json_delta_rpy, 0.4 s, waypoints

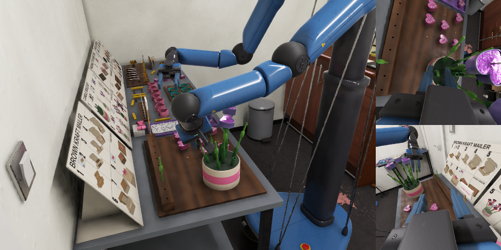R 594 -235 253, 42 86 -29, 90 -44 0, 57. L 611 120 180, -34 -48 -81, -94 16 30, 26. Base. Camera 899 829 660, -30 -83 -48, -93 37 -6

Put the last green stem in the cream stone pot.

{"right": {"position": {"x": 0.0, "y": 0.1, "z": -0.1}}, "left": {"position": {"x": 17.7, "y": 23.7, "z": 36.3}, "rotation": {"roll": 0.5, "pitch": -0.2, "yaw": 0.5}}}
